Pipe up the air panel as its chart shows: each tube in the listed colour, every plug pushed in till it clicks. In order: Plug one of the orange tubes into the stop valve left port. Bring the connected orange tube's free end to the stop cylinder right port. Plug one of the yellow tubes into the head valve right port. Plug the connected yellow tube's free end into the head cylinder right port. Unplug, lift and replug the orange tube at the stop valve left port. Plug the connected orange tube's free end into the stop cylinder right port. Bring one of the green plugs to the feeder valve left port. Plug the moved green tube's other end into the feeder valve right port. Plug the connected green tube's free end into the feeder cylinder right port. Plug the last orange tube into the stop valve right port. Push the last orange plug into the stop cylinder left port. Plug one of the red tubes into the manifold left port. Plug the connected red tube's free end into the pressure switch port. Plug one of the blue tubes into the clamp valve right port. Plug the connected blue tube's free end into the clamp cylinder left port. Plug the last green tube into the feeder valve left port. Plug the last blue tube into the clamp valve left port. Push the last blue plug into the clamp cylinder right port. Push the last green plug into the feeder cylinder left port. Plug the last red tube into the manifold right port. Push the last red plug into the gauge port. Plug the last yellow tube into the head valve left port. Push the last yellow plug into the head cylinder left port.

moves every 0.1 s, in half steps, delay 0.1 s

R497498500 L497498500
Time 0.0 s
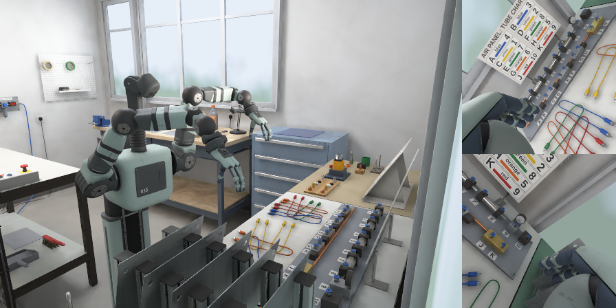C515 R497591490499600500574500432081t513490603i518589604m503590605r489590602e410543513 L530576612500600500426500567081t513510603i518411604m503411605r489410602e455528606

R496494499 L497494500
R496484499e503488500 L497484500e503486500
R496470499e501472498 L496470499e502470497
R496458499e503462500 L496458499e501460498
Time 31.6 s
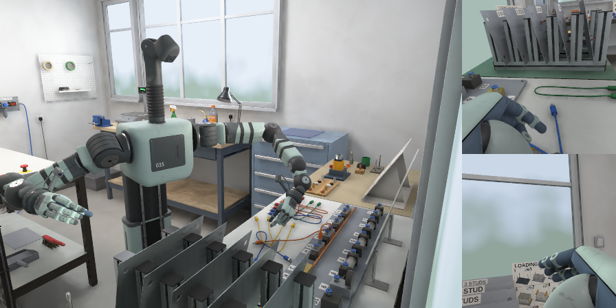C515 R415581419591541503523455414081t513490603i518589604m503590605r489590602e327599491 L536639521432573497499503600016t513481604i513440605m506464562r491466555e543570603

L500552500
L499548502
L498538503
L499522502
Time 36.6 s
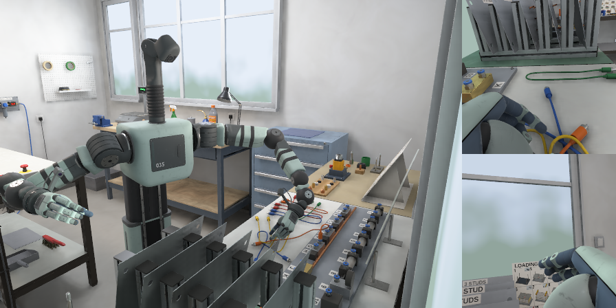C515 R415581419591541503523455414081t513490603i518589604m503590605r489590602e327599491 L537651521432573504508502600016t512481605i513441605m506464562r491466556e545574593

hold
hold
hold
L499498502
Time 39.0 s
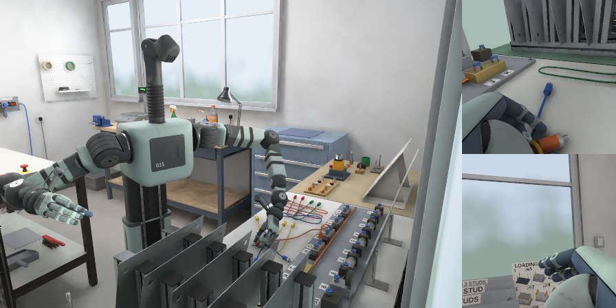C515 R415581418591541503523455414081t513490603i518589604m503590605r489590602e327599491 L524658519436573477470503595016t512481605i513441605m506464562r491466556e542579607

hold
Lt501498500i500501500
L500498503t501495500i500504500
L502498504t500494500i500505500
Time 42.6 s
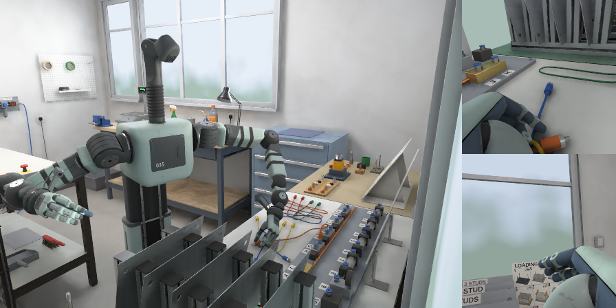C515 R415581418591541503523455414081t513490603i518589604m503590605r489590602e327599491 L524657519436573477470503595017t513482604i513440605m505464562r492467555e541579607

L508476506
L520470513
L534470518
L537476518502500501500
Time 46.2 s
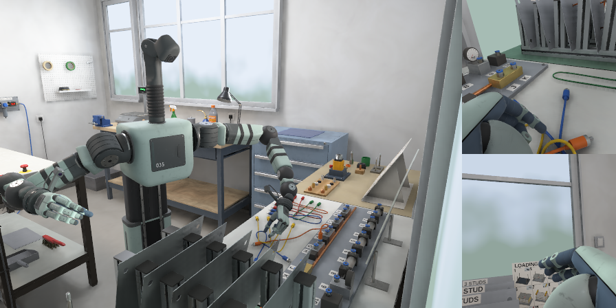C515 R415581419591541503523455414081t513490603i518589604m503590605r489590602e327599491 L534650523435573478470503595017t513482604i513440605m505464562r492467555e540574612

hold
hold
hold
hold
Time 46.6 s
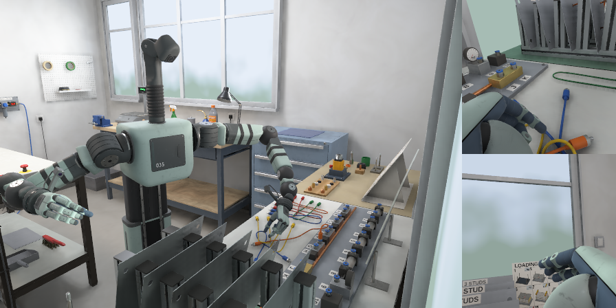C515 R415581419591541503523455414081t513490603i518589604m503590605r489590602e327599491 L534650523435573478470503595017t513482604i513440605m505464562r492467555e540574612

L498496503
L498486503
L499474502
L500454500
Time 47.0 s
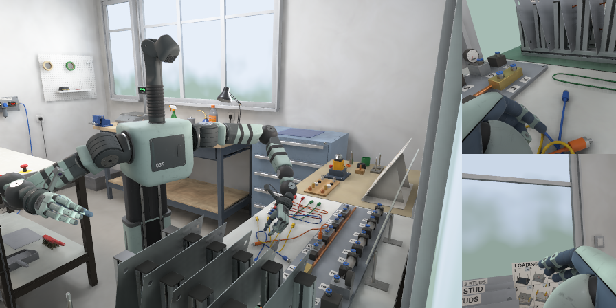C515 R415581418591541503523455414081t513490603i518589604m503590605r489590602e327599491 L534648524435573478470503595017t513482604i513440605m505464562r492467555e540574613

L500442500
L501456498500502500500
L502482494500504500500
L502520494500506500500
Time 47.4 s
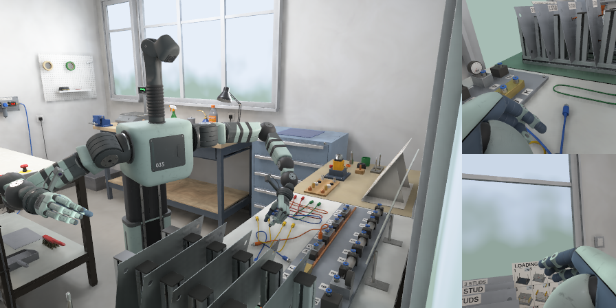C515 R415581419591541503523455414081t513490603i518589604m503590605r489590602e327599491 L534638523435573479471503596017t513482604i513440605m505464562r492467555e539571615

L501552498500506500500e509518472
L500558500500506500500e508526473
L499548502498506499500e508520473
L499526502
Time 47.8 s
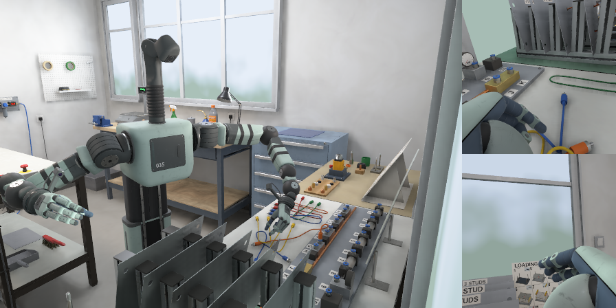C515 R415581418591541503523455414081t513490603i518589604m503590605r489590602e327599491 L534648522434573481475503597017t513482604i513440605m505464562r492467555e541574611

hold
hold
hold
L499500502
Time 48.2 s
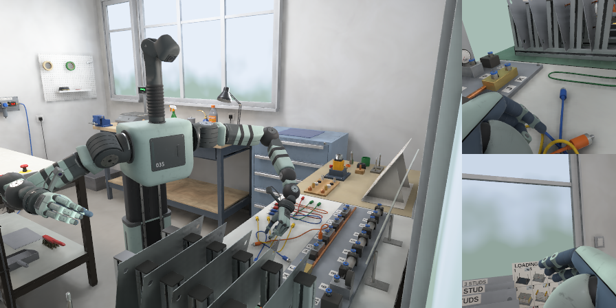C515 R415581419591541503523455414081t513490603i518589604m503590605r489590602e327599491 L534650522434573482476503597017t513482604i513440605m505464562r492467555e541575609

hold
hold
hold
hold
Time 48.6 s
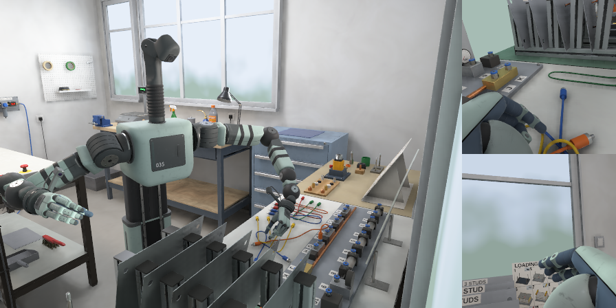C515 R415581418591541503523455414081t513490603i518589604m503590605r489590602e327599491 L534651522434573482476503597017t513482604i513440605m505464562r492467555e541575609

hold
hold
L478504493502496501500
L457510487502492501500
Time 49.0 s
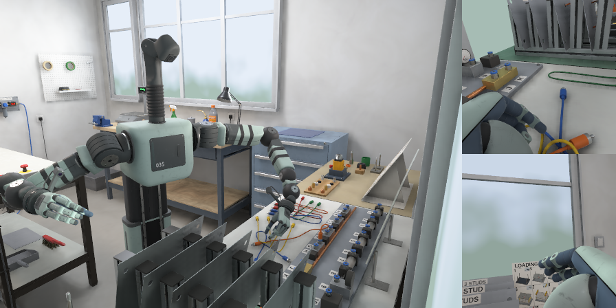C515 R415581419591541503523455414081t513490603i518589604m503590605r489590602e327599491 L534651522434573481476503597017t513482604i513440605m505464562r492467555e541575609

L455522486500492500500
L464532490500492500500
L478530496
L493520500
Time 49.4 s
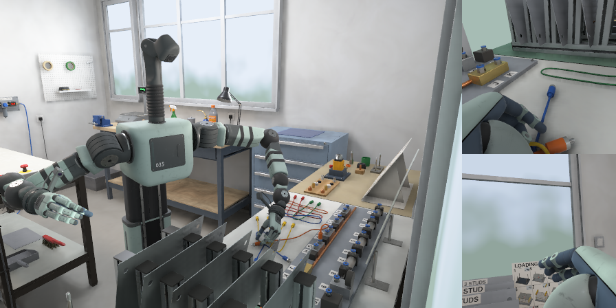C515 R415581418591541503523455414081t513490603i518589604m503590605r489590602e327599491 L525656519435573479471502596017t513482604i513440605m505464562r492467555e541578607

L500510500
hold
Lt499499500
hold
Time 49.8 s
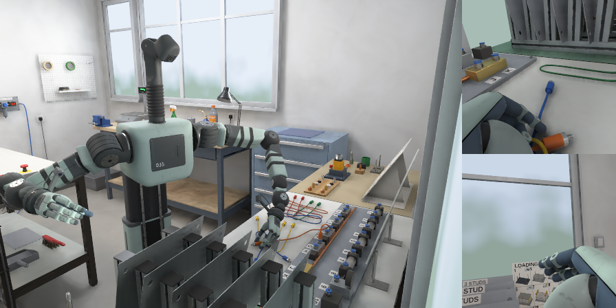C515 R415581419591541503523455414081t513490603i518589604m503590605r489590602e327599491 L525658519435573478470502596017t514482604i513440605m505464562r492467555e542579606

hold
Lt498499500
hold
hold
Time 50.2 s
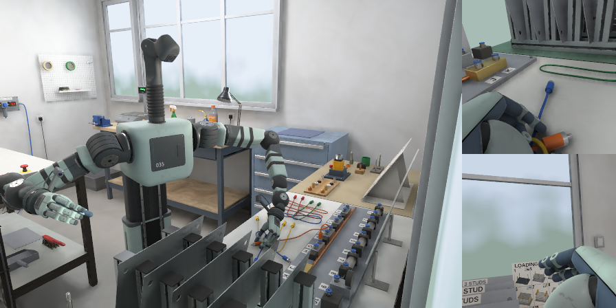C515 R415581419591541503523455414081t513490603i518589604m503590605r489590602e327599491 L525658519435573478470502596017t514481604i513440605m505464562r492467555e542579606

hold
Lt497499500
L499502502t498498500i500502500
L500504503t499495500i500505500
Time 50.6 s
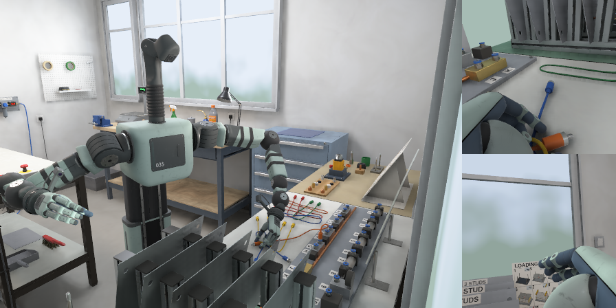C515 R415581419591541503523455414081t513490603i518589604m503590605r489590602e327599491 L525658519435573478470502596017t513481604i513440605m505464562r492467555e542579606

L499508504i500505500
Li500505500
Lt498495500i500506500
L499508504i500506500
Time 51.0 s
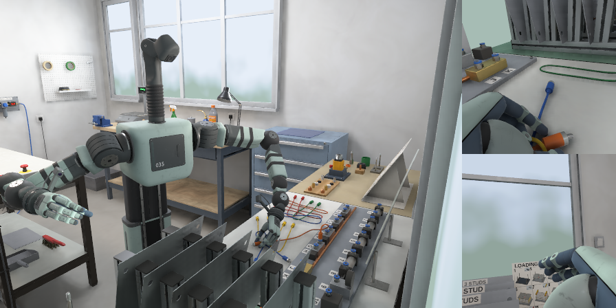C515 R415581419591541503523455414081t513490603i518589604m503590605r489590602e327599491 L525658519435573478470503595011t515478605i513444606m505464562r492467555e542579606

Lt498495500i500507500
Lt498495499i501508499
Lt498494499i501509499
Lt498495500i501509499
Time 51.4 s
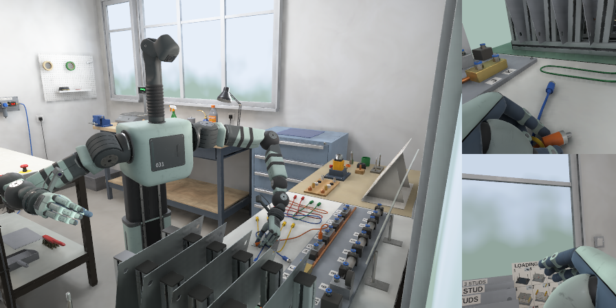C515 R415581418591541503523455414081t513490603i518589604m503590605r489590602e327599491 L525658518435573478470503595005t515474605i514449606m505464562r492467555e542579606

Lt498495499i500507498
Lt499487496i502515494m500500498r500499498
Lt500480493i504522491m500500497r500500497
Lt500479493i504522491
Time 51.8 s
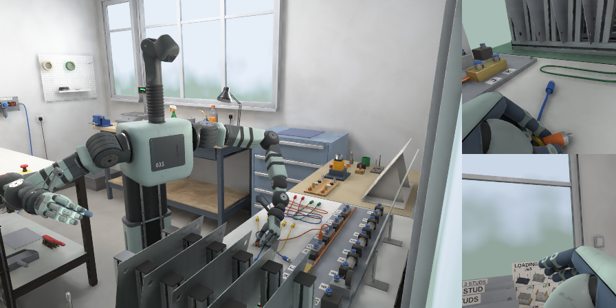C515 R415581418591541503523455414081t513490603i518589604m503590605r489590602e327599491 L525658519435573478470503595003t515473605i513452606m505464561r491466554e542579606

Lm500500497r500500498
Lm500500497r500500498
Lr500500498
Lm500500497r500500498
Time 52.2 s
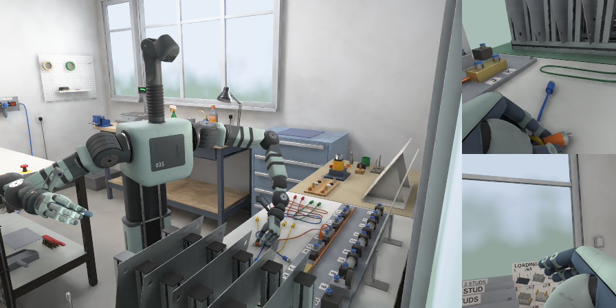C515 R415581419591541503523455414081t513490603i518589604m503590605r489590602e327599491 L525658518435573478470503595002t515473605i513452606m505464558r492466551e542579606

hold
Lm500500498r500499498
Lm500500498r500499498
hold
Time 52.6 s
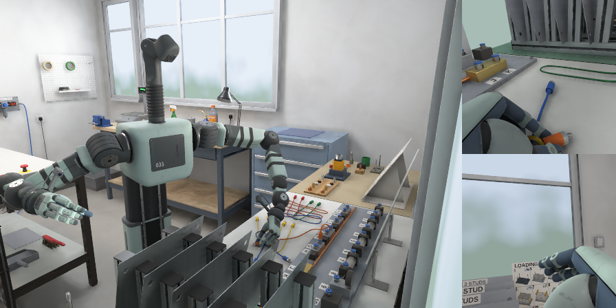C515 R415581418591541503523455414081t513490603i518589604m503590605r489590602e327599491 L525658518435573478470503595002t515473605i513452606m505463555r491466549e542579606

hold
L501492506m500499499r500499499
L502474504501500498500
L511446498499502492500t500482494i503519493m500499499r500499499
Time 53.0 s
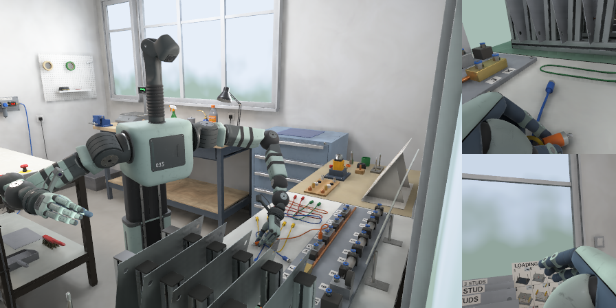C515 R415581418591541503523455414081t513490603i518589604m503590605r489590602e327599491 L525657519435573478470502595003t514473605i513452606m505463554r491465548e542579606

L518426496501504483500t499487496i502514495r500499499
L528416493502508474500t499488496i501513495
L537416491503510467500
L541416489502510464500t502485496i503515495
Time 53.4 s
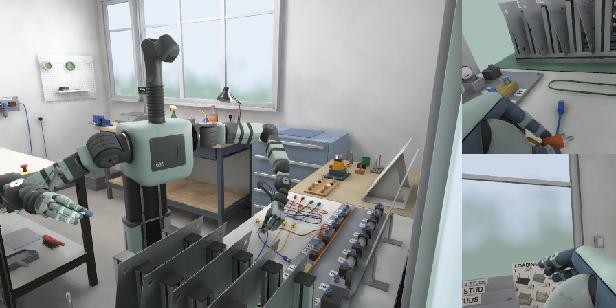C515 R415581419591541503523455414081t513490603i518589604m503590605r489590602e327599491 L532639517449584482476507597004t512474605i513453606m505462553r491463547e540570612

L541416489500510464500t502483495i503516494
L545420487500510464500t502485496i503515495e501478496
L548424486502510464500t501488497i501512496e504476488
L555432484502510464500e507476480
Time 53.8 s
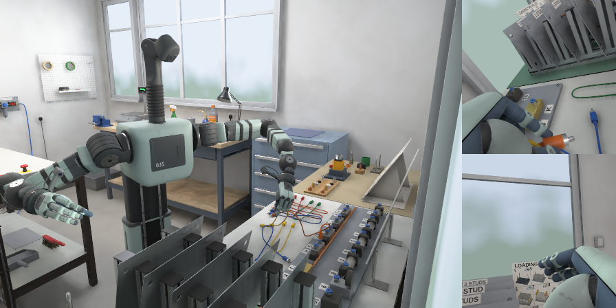C515 R415581419591541503523455414081t513490603i518589604m503590605r489590602e327599491 L541624515469594484484511598003t512473605i515453607m505462553r491463547e540566613

L563438483502510464500e508476473
L570450481502510464500e508474466
L574458479501510463500e507470465
L577468478500510464500e507478465
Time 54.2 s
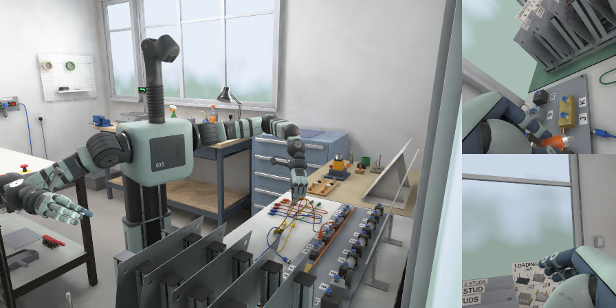C515 R415581418591541503523455414081t513490603i518589604m503590605r489590602e327599491 L557612511494599487495513599004t512474606i513453606m505462553r491463547e542560607

L581476479500510464500t502485495i503514495
L583488480502508464500t502486496i502513496
L584492479501508463500t502484495i502515494
L583498478501510463500t502483495i502517494
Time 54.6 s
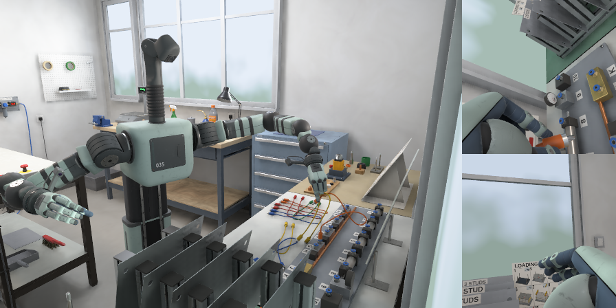C515 R415581419591541503523455414081t513490603i518589604m503590605r489590602e327599491 L576608506520597487505512599003t512473605i514452607m505462553r491463547e543556599

L583502478501510463500t502481494i503519493
L584506479500510464500t502479493i502521491
L581514479500508464500t504478492i499522490
L572528482501508466500
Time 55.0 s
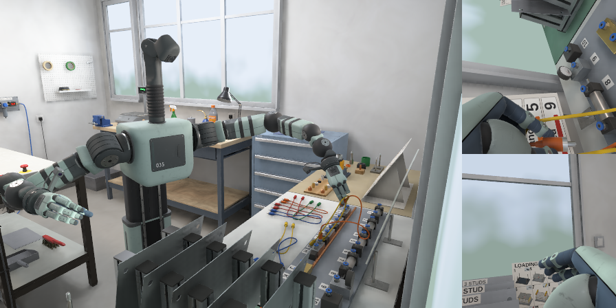C515 R415581418591541503523455414081t513490603i518589604m503590605r489590602e327599491 L595608500544588485516509598002t508472605i516453607m505462553r491463547e544555590

L558544487500508467500
L533564493500508467500
L510578500499508469500e504546501
L498578503498506476500e504552501
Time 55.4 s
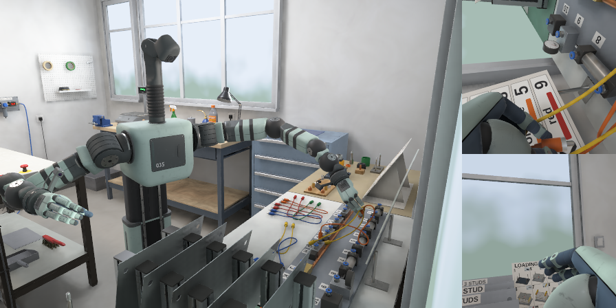C515 R415581418591541503523455414081t513490603i518589604m503590605r489590602e327599491 L606620497564575483524502597002t508473605i513453606m505462553r491463547e545560584

L496570505499504484500t506483495i503517494
L498552503t505487497i502513496
L499532502
L499516502
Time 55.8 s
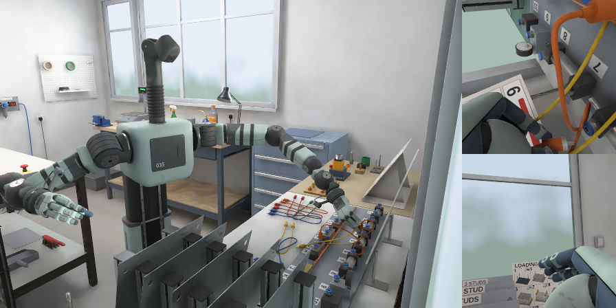C515 R415581419591541503523455414081t513490603i518589604m503590605r489590602e327599491 L607633497570568481527500596003t509474605i513453606m505462553r491463547e545569583

hold
hold
hold
hold
L499502502490500503500
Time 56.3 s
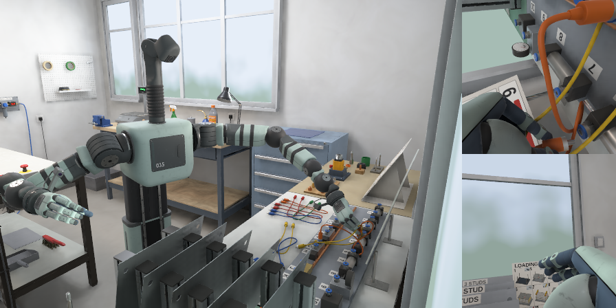C515 R415581419591541503523455414081t513490603i518589604m503590605r489590602e327599491 L606634497570568481527500596004t509474606i513454606m505462553r491463547e545570583

L499506502480500507500
L499508504474500508500
L500508507477500507500
L499508504486500505500
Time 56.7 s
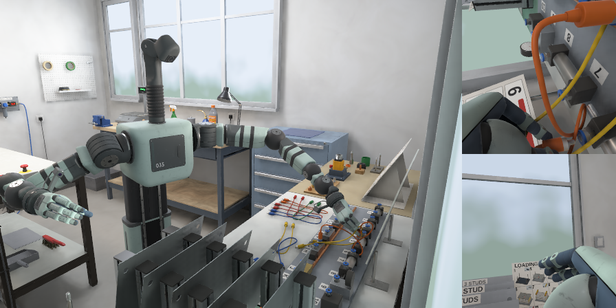C515 R415581418591541503523455414081t513490603i518589604m503590605r489590602e327599491 L606636497568568472526513596004t509474606i513454606m505462553r491463547e545574585

L499508502494500501500
L499508502497500500500
L499508502496500502500
L499510504496500502500t504484496i502513496r500501501
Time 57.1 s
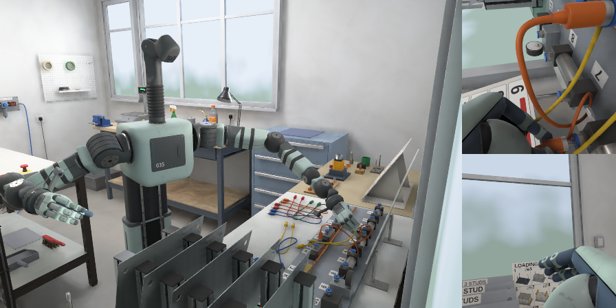C515 R415581418591541503523455414081t513490603i518589604m503590605r489590602e327599491 L606637497566568468526520595004t509474606i513454606m505462553r491463547e545577586

L499510504496500502500t505482495i503515495
L499510504497500500500t505481495i503517494
Lt506480494i503519493r500500499
Lt506479493i501521491
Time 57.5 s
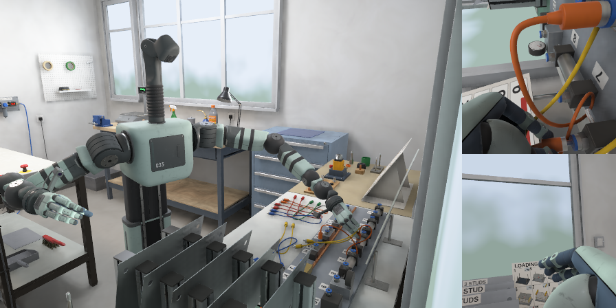C515 R415581419591541503523455414081t513490603i518589604m503590605r489590602e327599491 L606638497566567465526524594002t508473605i516454607m505462553r491464548e544578586

Lt507477492i503523490
hold
hold
L500510507t508474490i504525488
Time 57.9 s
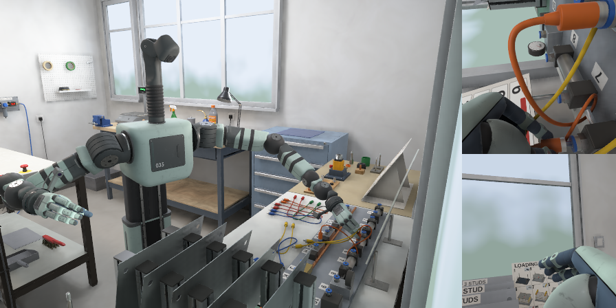C515 R415581418591541503523455414081t513490603i518589604m503590605r489590602e327599491 L606638497566567465526524594002t507473605i514454606m505462553r491464547e544579586

L500512510499500502500t509467485i506532482
L502514511498500503500t509466484i506533481
L502516511498498503500
hold
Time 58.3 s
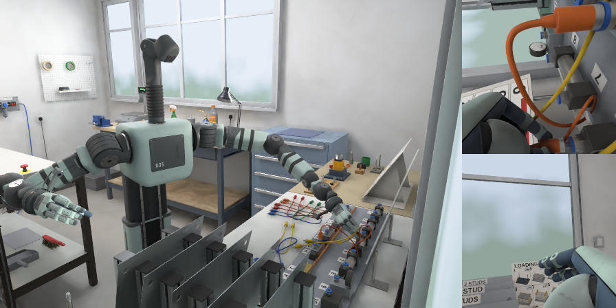C515 R415581418591541503523455414081t513490603i518589604m503590605r489590602e327599491 L606639497565566463526526593001t505471604i514454606m505462553r491464547e544579586

hold
L504512511
L504512511503500500500
hold
hold
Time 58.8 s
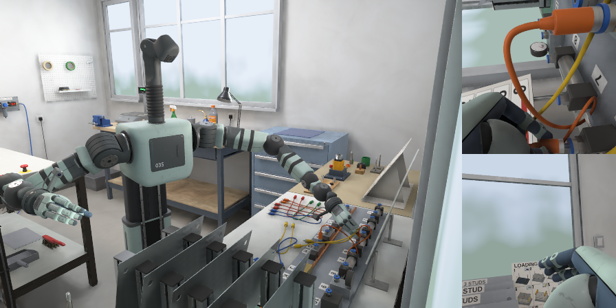C515 R415581418591541503523455414081t513490603i518589604m503590605r489590602e327599491 L606639497565566463526527593000t504471604i514454606m505462553r491464547e544580586

L505516514502498501500
L506520515499498502500
L507522518499500502500
L508524516500500503500
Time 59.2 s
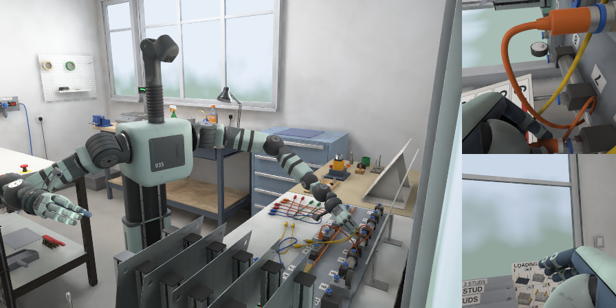C515 R415581418591541503523455414081t513490603i518589604m503590605r489590602e327599491 L606639498565565462526529592000t504470604i514453607m505462553r491464547e544581586

L508522516500498503500
hold
hold
hold
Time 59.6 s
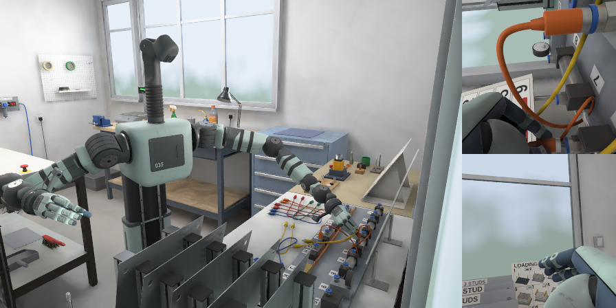C515 R415581418591541503523455414081t513490603i518589604m503590605r489590602e327599491 L606640498564565460526531591000t502468603i514452607m505462553r491464547e544582586

L508522516503498502500
L508526516500498503500
L508526516
L508524516
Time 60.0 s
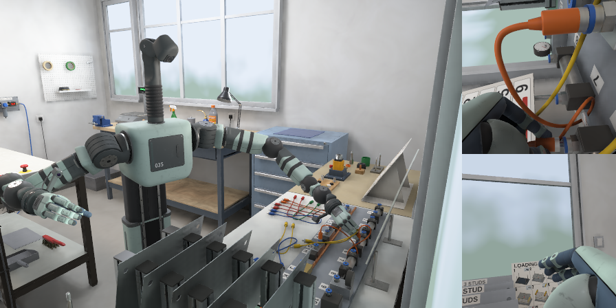C515 R414581418591541503523455414081t513490603i518589604m503590605r489590602e327599491 L606640498564565458526533591000t502467603i514452607m505462553r491464547e544583586

hold
L507520510
hold
L506520509
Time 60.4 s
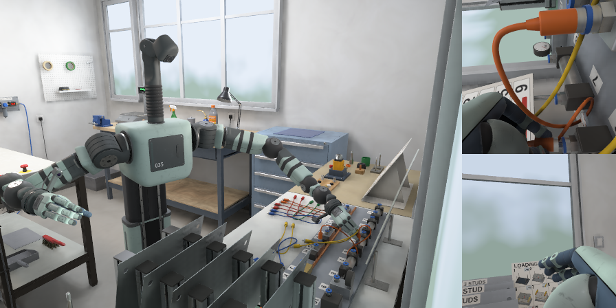C515 R415581418591541503523455414081t513490603i518589604m503590605r489590602e327599491 L606641498564565458526533591000t501466602i514452607m505462553r491464547e543583586

L507520510
L507520513
hold
hold
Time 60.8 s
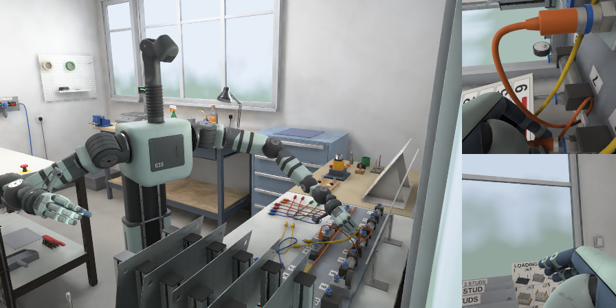C515 R415581418591541503523455414081t513490603i518589604m503590605r489590602e327599491 L606641498564565458526533591000t501466602i514452607m505462553r491464547e543583586

hold
hold
hold
hold
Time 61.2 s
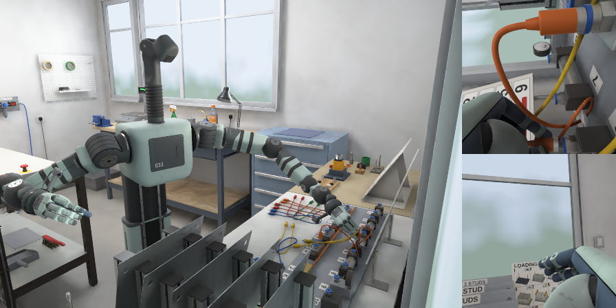C515 R415581418591541503523455414081t513490603i518589604m503590605r489590602e327599491 L606641498564565458526533591000t501466602i514452607m505462553r491464547e543583586

hold
hold
hold
hold
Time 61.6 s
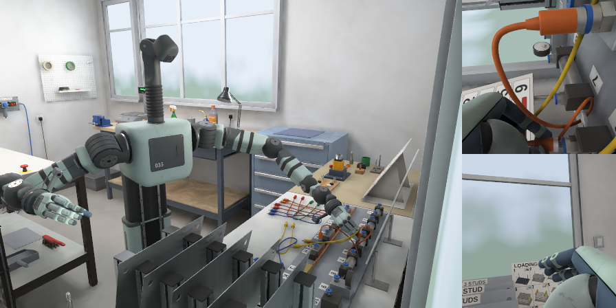C515 R415581418591541503523455414081t513490603i518589604m503590605r489590602e327599491 L606641498564565458526533591000t501466602i514452607m505462553r491464547e543583586

L507522513
hold
L506524515503498502500
hold
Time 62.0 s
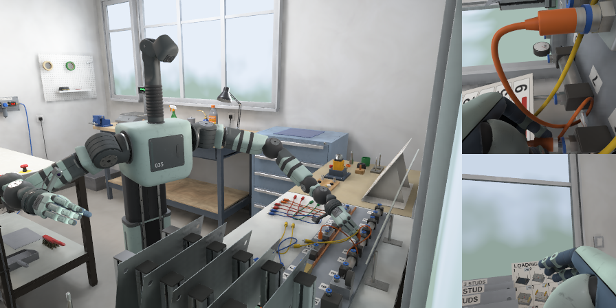C515 R414581418591541503523455414081t513490603i518589604m503590605r489590602e327599491 L606641498564564458525534591000t501466602i514451607m505462553r491464547e543584586

L507524513
hold
hold
hold
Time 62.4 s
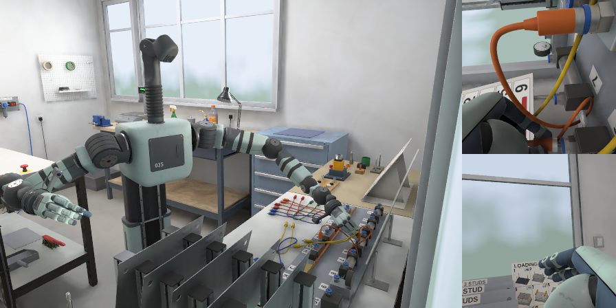C515 R414581418591541503523455414081t513490603i518589604m503590605r489590602e327599491 L606641498564564458525534591000t500466602i514451607m505462553r491464547e543584586

L507524513
L506526515504498501500
L506526515503498502500
hold
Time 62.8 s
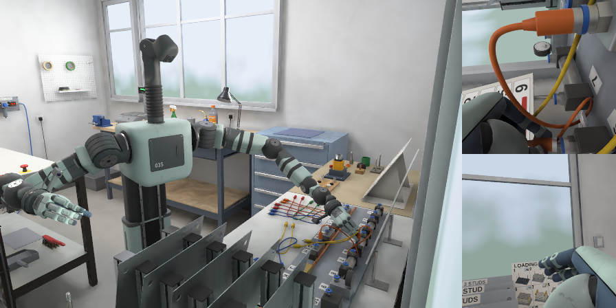C515 R414581418591541503523455414081t513490603i518589604m503590605r489590602e327599491 L606641498564564458525534590000t500465602i514451607m505462553r491464547e543584586

hold
hold
L507528513504498501500t515475489i506535481
L506528515503498502500t515477490i506533483
